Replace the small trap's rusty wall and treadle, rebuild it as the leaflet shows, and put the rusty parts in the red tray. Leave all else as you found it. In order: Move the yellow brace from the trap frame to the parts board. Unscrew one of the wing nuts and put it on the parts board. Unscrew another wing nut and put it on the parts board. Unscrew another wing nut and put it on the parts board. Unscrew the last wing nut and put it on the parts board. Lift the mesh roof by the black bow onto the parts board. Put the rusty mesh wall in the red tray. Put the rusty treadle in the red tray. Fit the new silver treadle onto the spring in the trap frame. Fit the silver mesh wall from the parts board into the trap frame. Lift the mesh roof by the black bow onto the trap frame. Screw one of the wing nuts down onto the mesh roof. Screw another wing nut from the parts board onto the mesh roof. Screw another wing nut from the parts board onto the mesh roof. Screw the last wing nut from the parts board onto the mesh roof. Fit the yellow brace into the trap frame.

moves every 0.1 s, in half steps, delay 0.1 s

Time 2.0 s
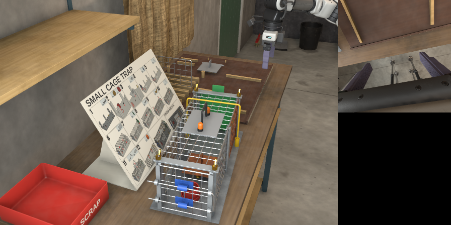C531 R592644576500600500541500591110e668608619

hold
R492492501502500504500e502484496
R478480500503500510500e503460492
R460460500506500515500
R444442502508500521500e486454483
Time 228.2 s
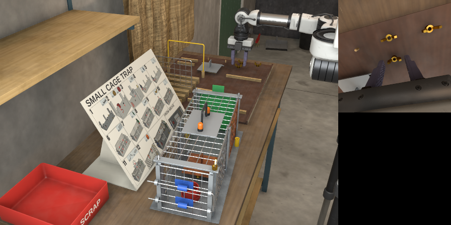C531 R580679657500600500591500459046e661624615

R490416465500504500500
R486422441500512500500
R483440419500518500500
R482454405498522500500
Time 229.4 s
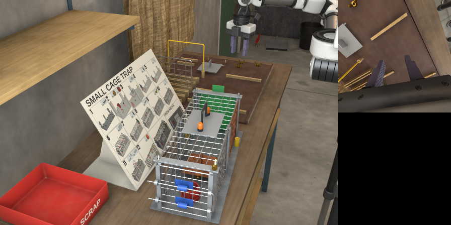C531 R569647607500600501572500430046e659601611

R477460398498522500500
R479460398498522500500e458468499
R481460399500520500500e450480505
R481460399500520500500e446476502
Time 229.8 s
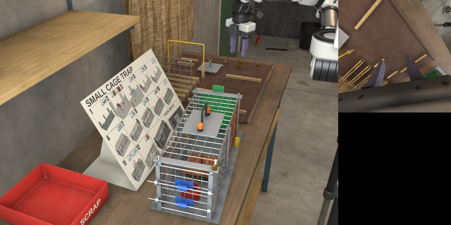C531 R565639586500600500561500420046e652593610

R479460400498520500500e434478503
R477462398498520500500e420490507
R475468398498520500500e408492504
R475480396500520500500e401494499
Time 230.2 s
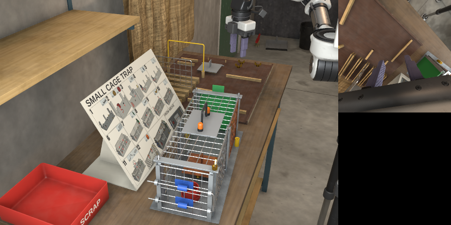C531 R560631566500600500549500413046e639589611

R476486394500520500500e397496493
R476494394498518500500e394496487
R477498398498518500500e391498482
R475502398498518500500e386500472
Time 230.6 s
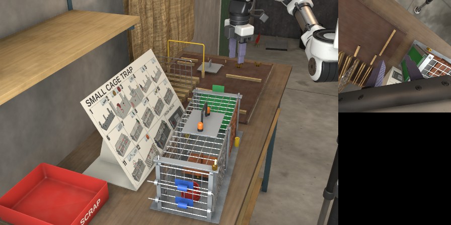C531 R555628544500600500536500407046e618587610

R475502396500518500500e385500462
R475502396500518500500e386502452
R475502396500518500500e387508444
R473500396498518500500e393508437
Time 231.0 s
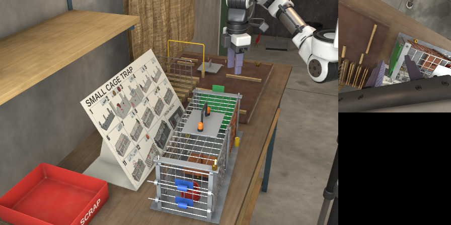C531 R550629523501600501524501403046e594587603

R472498394498518502500e395510427
R476498392498520502500e407502420
R476498392500518500500e412506413
R474498392500518500500e426496407
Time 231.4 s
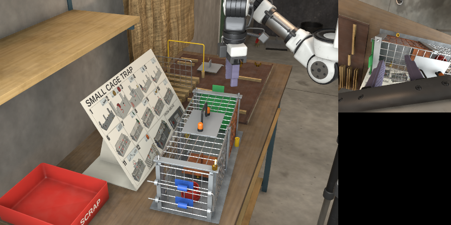C531 R544628501500600500511500401046e572588588

R474498392500518500500e431504405
R476498394498518502500e437508402
R477498396498518502500
R477500396498518500500
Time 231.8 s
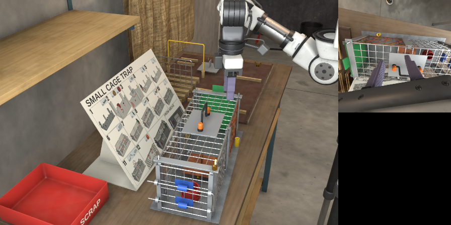C531 R539628479500600500498500400046e557589568

R475500396500518500500e471492401
R474502394500518502500e464518395
R474504394498518502500
R475508396498516500500e481516395
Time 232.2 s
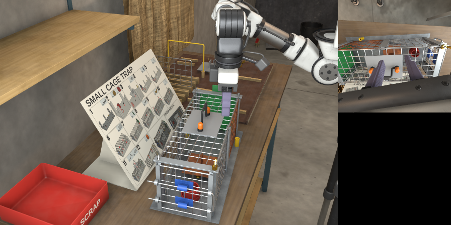C531 R534628458500600501485501401046e550588547

R471510399500516500500
R469516397500514500500
R467520399498514502500
R472526408498510502500
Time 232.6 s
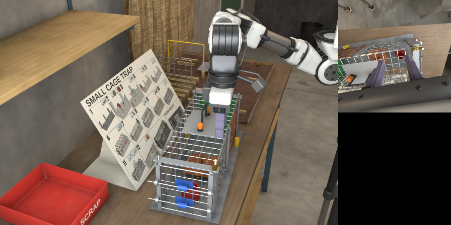C531 R528631436501600501474501403046e547591525

R475532422498508502500
R485536453
R490534483
R496522500
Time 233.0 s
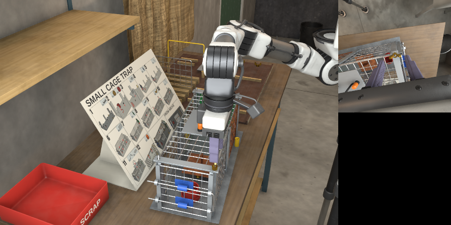C531 R524637423500600500469501405046e548595508

hold
hold
R498500500500502500500
hold
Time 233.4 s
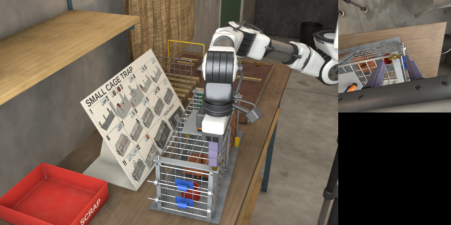C531 R524639423500600500470500405046e548596509

R500500500500500500500
hold
R500504502
R500508502
R500514500
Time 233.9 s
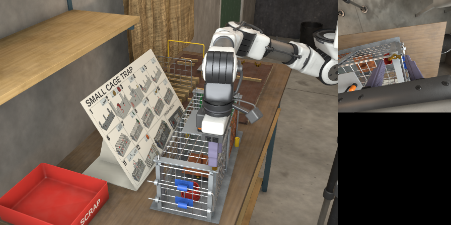C531 R524640423500600500469500405046e547596509

R500518500
R500520500
R498520500
R500514500
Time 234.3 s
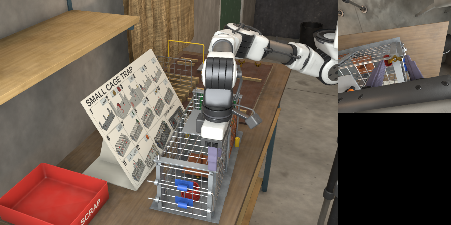C531 R524643423500600500469500405046e547598510

R500510500
hold
R500502500
hold
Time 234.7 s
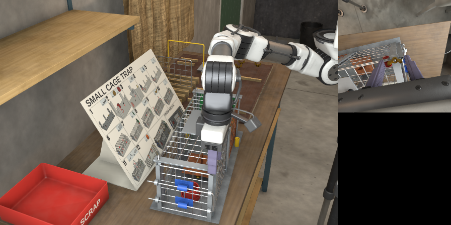C531 R524645423500600500469500405046e546599510

hold
R500500500500500500460
R500500500500500500460
R500500500500500500460
hold
R500500500500500500464
hold
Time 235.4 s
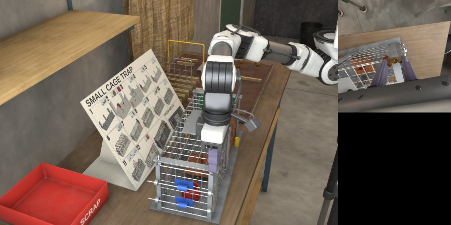C531 R524645423500600500469500405031e546599510

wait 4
R500500502500480500500
R502500502500462500500
R502500502500452500500
R500500502500450500500
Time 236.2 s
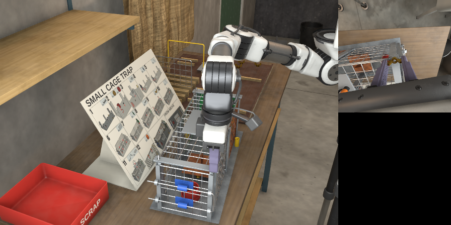C531 R524645423500600500481500402031e546599510

R500500502500448500500
R500500502500452500500
R500500502500470500500
R500500502500488500500
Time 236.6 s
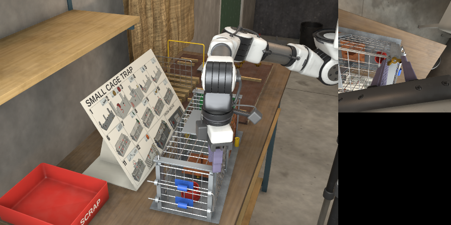C531 R524645423500600500515500401031e546600510

hold
hold
R500500502500476500500
R500500502500452500500
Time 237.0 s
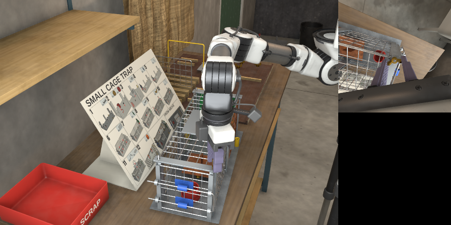C531 R524645423500600500520500402031e546601510

R502500502500426500500
R502500502500408500500
R502500502500398500500
R502500502500396500500
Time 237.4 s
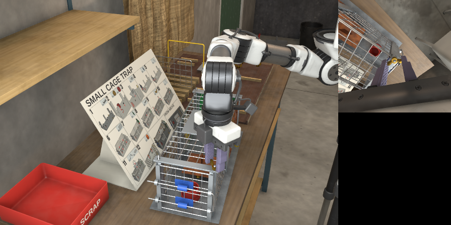C531 R524645423500600500562500422031e545602510

R502500502500396500500
R500500502500394500500
R500500502500394500500
R500500502500396500500
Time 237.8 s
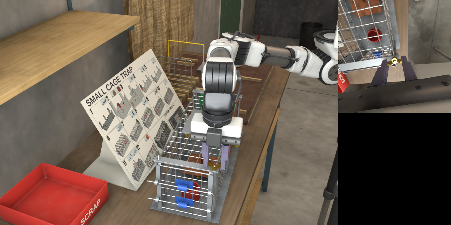C531 R524645423500600500599500483031e545604509

R500500502500396500500
R500500502500396500500
R500500502500396500500
R500500502500396500500
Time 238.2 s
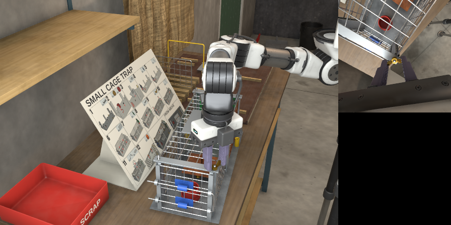C531 R524645423500600500585500553031e544606509

R500500502500396500500
R498500502500396500500e500492504
R498500502500398500500
R498500502500400500500
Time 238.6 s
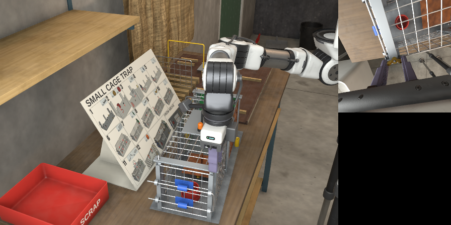C531 R524645423500600500527500596031e544606509

R498500502500416500500
R498500502500436500500
R498500502500464500500
hold
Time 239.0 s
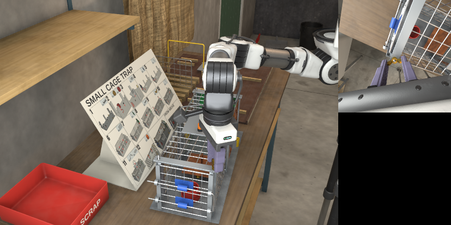C531 R524645423500600500468500595031e544607509

hold
hold
R498500500500500500514
R498500500500500500512
hold
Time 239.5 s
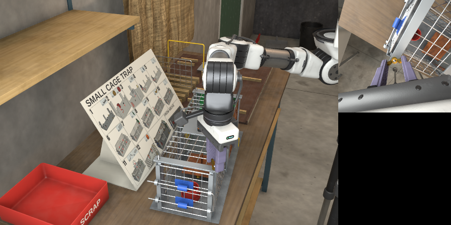C531 R524645423500600500462500593031e544607509

hold
hold
hold
R500500500500514500500
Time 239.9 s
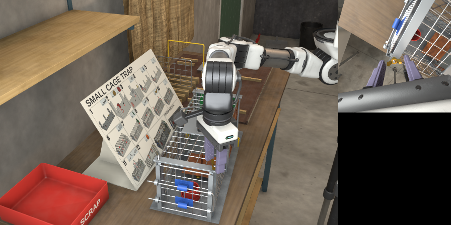C531 R524645424500600500462500593043e544607509

R500500500500536500500
R500500500500564500500
R500500500500588500500
R500500500500604500500
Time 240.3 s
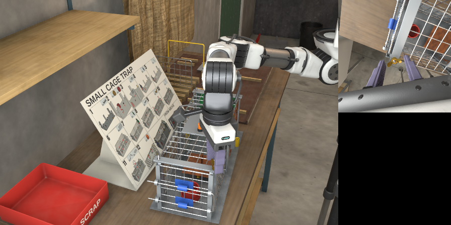C531 R524645423500600500485500599043e544606509

R500500500500608500500
R502500500500610500500
R500500500500610500500
R500500500500610500500
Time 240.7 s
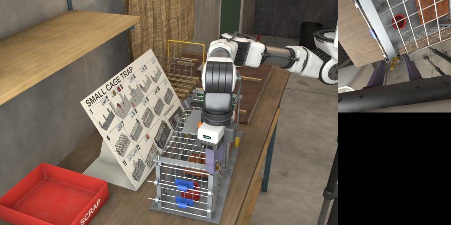C531 R524645423500600500556500583043e545604509

R500500498500610500500
R500500498500610500500
R502500498500608500500
R500498500500608500500
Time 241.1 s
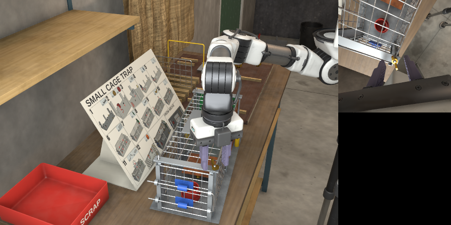C531 R524645423500600500598500519043e545602509

R500500500500610502500
R500500500500610500500
R500500500500610500500
R498498500500600500500
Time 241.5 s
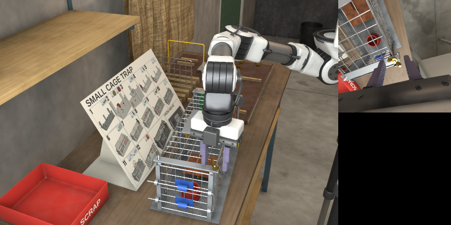C531 R524645423500600500584500445043e546599510

R500500500500580500500
R500502500500552500500
R500500500500524500500
hold
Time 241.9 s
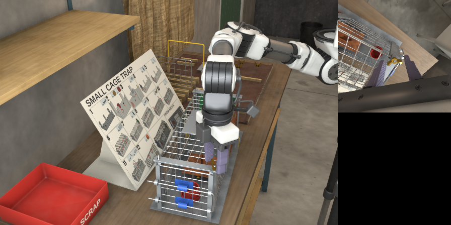C531 R524645423500600500540500408043e547597510

hold
R500500500500500500500
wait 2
R500500500500500500460
R500500500500500500460
R500500500500500500460
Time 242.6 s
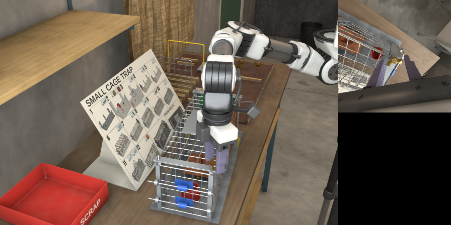C531 R524645423500600500537500407043e547596510

hold
R500500500500500500468
hold
R500500500500486500500
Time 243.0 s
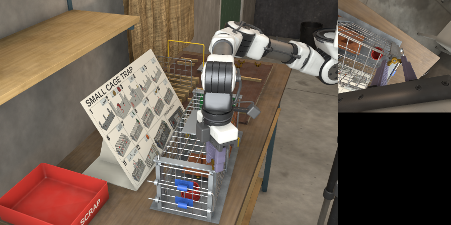C531 R524645423500600500537500407031e547596510

R500500500500464500500
R500500500500436500500
R500500500500412500500
R500500500500398500500
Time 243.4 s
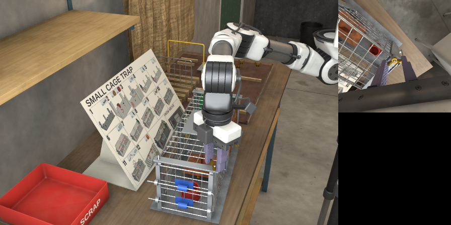C531 R524645423500600500565500424031e547597510

R500500500500392500500
R500500500500390500500
R500500500500390500500
R500500502500390500500
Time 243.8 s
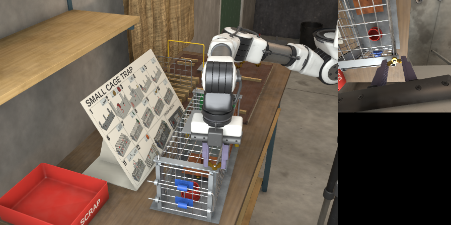C531 R524645423500600500599500489031e546600510

R500500502500390500500
R500500502500390500500
R500500502500390500500
R500500502500390500500
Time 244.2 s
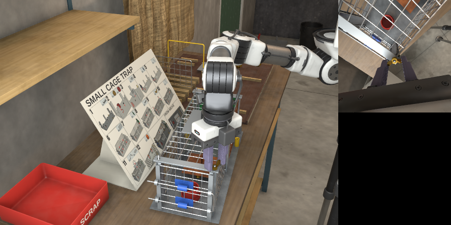C531 R524645423500600500578500562031e545603509

R500500502500392500500
R500500502500392500500
R500500500500390500500
R500500500500400500500
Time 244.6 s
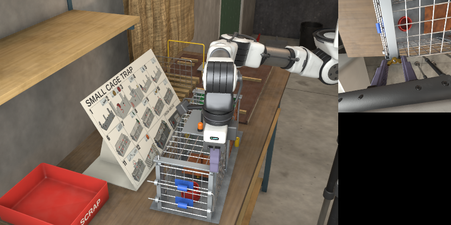C531 R524645423500600500513500599031e544605509

R498498500500418500500
R498498500500446500500
hold
R498500500500494500500
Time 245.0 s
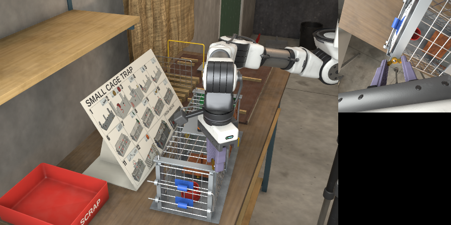C531 R524645423500600500463500593031e544606509

hold
hold
R498500500500502500514
R498500500500502500512
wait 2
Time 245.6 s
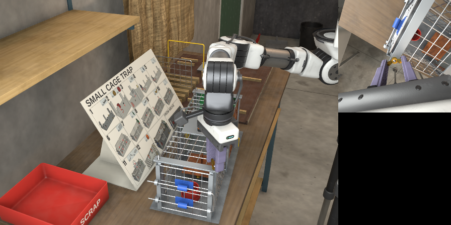C531 R524645423500600500462500593031e544606509

hold
hold
R502500500500512500500
R502500500500536500500
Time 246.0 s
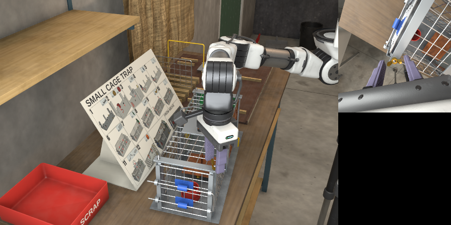C531 R524645423500600500463500593043e544606509

R500500500500564500500
R500498500500588500500
R500498500500602500500
R500500500500608500500
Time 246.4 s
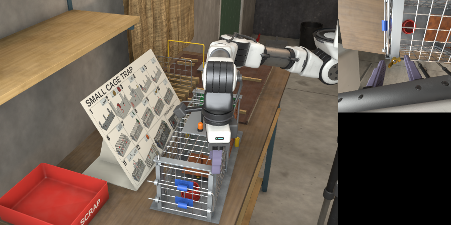C531 R524644423500600500511500599043e544605509

R500502500500610500500
R500500500498610500500
R500498500498610500500
R500500500500610500500
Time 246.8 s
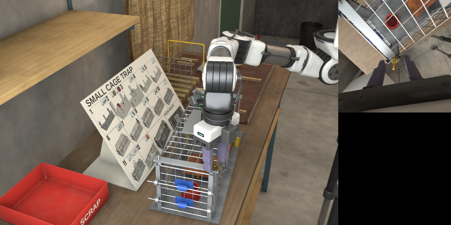C531 R524644423500600500578500563043e545603509

R500502500500610500500
R502500500500610500500
R500500500500610500500
R502500500500608500500
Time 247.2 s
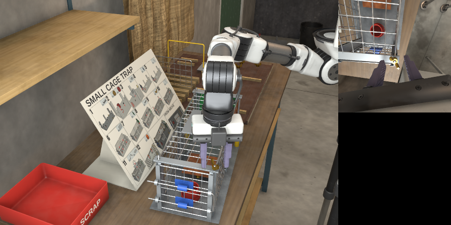C531 R524645423500600500600500490043e546600510

R500502500500608500500
R500500500500610500500
R500498500500600500500e504494500
R500500500500580500500
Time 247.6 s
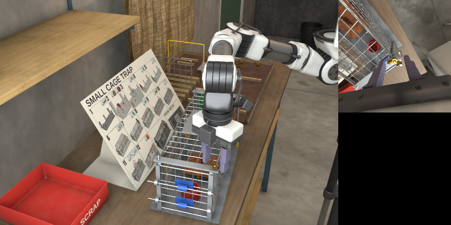C531 R524645423500600500565500424043e547597510

R500500500500552500500
R498498500500526500500
hold
hold
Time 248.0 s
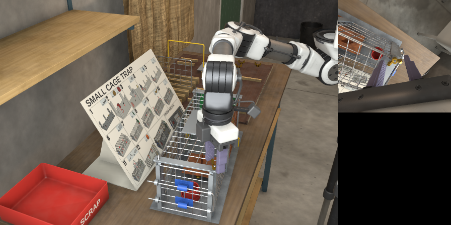C531 R524645423500600500537500407043e547597510

hold
R500500500500498500460
R500500500500500500460
R500500500500500500460
hold
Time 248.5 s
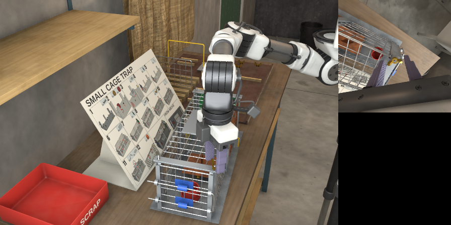C531 R524645423500600500537500407043e547597510

hold
R500500500500500500468
hold
hold
R500500500500486500500
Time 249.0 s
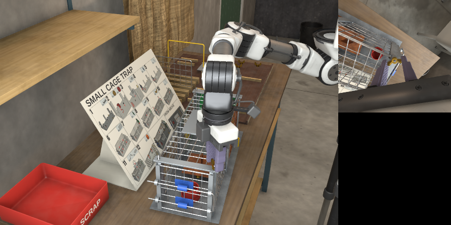C531 R524645423500600500537500407031e547597510

R500500500500464500500
R500500500500438500500
R500500500500412500500
R500500500500396500500
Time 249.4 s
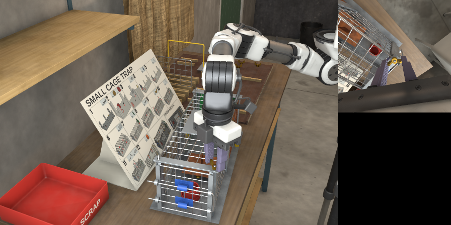C531 R524645423500600500564500423031e547598510

R500500500500392500500
R500500500500390500500
R500500500500390500500
R500500500500390500500
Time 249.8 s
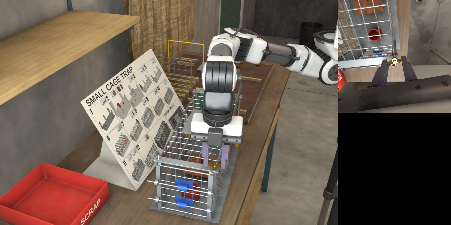C531 R524645423500600500599500490031e546601510

R500500500500390500500
R500500500500390500500
R500500500500390500500
R500500500500390500500
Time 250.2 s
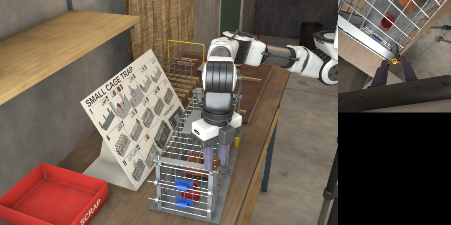C531 R524645423500600500578500562031e545603509

R500500500500390500500
R500500500500392500500
R500500500500392500500
R500500500500400500500
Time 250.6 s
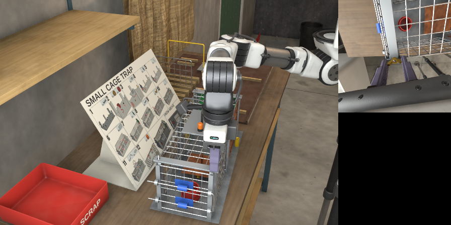C531 R524644423500600500513500599031e545605509

R500500500500418500500
R500500500500446500500
hold
R500500500500494500500
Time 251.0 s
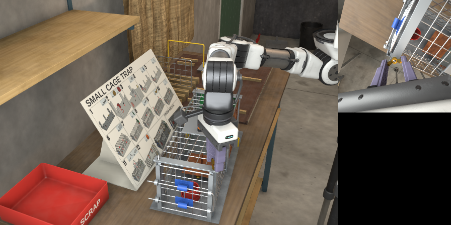C531 R524644423500600500463500593031e544607509

hold
hold
R500500500500500500514
R500500500500500500512
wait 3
